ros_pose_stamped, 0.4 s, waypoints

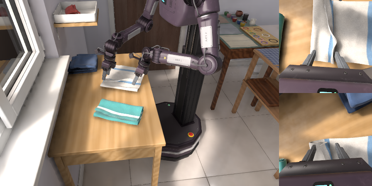R 497 -75 811, 25 -6 -97, -59 -80 -10, 62. L 338 40 810, 36 -14 -92, -58 -81 -10, 62. Base. Camera 707 1033 1577, -29 -72 -64, -93 37 0
right_pose: {position: {x: 0.4971, y: -0.0747, z: 0.8112}, orientation: {x: -0.941, y: 0.313, z: -0.129, w: 0.009}}
right_gripper: {position: 0.0621}
left_pose: {position: {x: 0.3381, y: 0.0402, z: 0.8098}, orientation: {x: 0.930, y: -0.312, z: 0.196, w: 0.011}}
left_gripper: {position: 0.0617}
base: {forward: 0.0000, left: 0.0000, turn_left: 0.000}

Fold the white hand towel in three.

right_pose: {position: {x: 0.4971, y: -0.0747, z: 0.8132}, orientation: {x: -0.944, y: 0.307, z: -0.116, w: -0.038}}
right_gripper: {position: 0.0816}
left_pose: {position: {x: 0.3381, y: 0.0402, z: 0.8118}, orientation: {x: 0.934, y: -0.303, z: 0.182, w: 0.057}}
left_gripper: {position: 0.0816}
base: {forward: -0.0001, left: -0.0002, turn_left: 0.000}
